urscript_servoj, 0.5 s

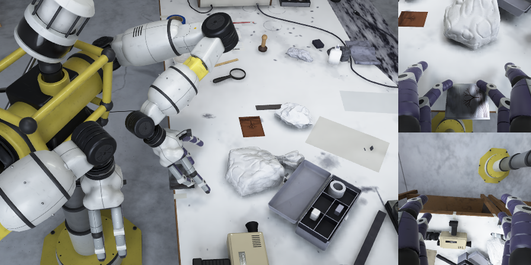R joints 125 49 -91 116 -58 102 122, 500 -299 283, 0 0 -100, -62 79 0, 202, tips 29 -117 235, 29 116 235, -29 116 235, -29 -116 235. L joints 113 19 -109 133 -104 99 55, 553 178 42, 53 34 -78, 55 -83 0, 202, tips 29 125 233, 29 -117 235, -29 -48 234, -29 49 235. Torso joints 580. Camera 1038 -827 1413, -30 62 -72, 89 46 3
servoj([2.1848, 0.8619, -1.5963, 2.0309, -1.0087, 1.7797, 2.1320]) # right
rq_move(0) # right
set_thumb([0.029, -0.117, 0.235]) # right
set_index([0.029, 0.116, 0.235]) # right
set_middle([-0.029, 0.116, 0.235]) # right
set_ring([-0.029, -0.116, 0.235]) # right
servoj([1.9740, 0.3293, -1.9034, 2.3203, -1.8150, 1.7295, 0.9610]) # left
rq_move(0) # left
set_thumb([0.029, 0.125, 0.233]) # left
set_index([0.029, -0.117, 0.235]) # left
set_middle([-0.029, -0.048, 0.234]) # left
set_ring([-0.029, 0.049, 0.235]) # left
set_torso([0.580])

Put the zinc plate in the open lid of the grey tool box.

servoj([2.1855, 0.8619, -1.5955, 2.0298, -1.0087, 1.7799, 2.1312]) # right
servoj([1.9976, 0.2993, -1.9135, 2.3274, -1.7780, 1.7027, 0.9983]) # left
set_middle([-0.029, -0.050, 0.235]) # left
set_ring([-0.029, 0.050, 0.235]) # left
